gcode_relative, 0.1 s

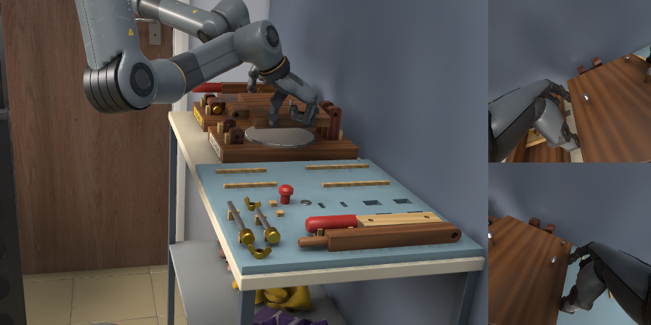R 525 -116 905, 5 27 -96, 94 -35 -5, 45, tips 11 5 123, 28 90 125, 6 44 73, -13 40 65. L 561 79 924, -2 -9 -100, -100 1 2, 45, tips 11 -5 123, 27 -90 125, 6 -44 73, -13 -41 65. Base. Camera -91 -1167 1246, 41 85 -34, 91 -41 6

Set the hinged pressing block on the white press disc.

T1 G91 G1 X1.1 Y2.4 Z-7.6 A0.0 B0.0 C0.0 S44.8
T2 G91 G1 X1.1 Y2.2 Z-6.9 A0.0 B0.0 C0.0 S46.3
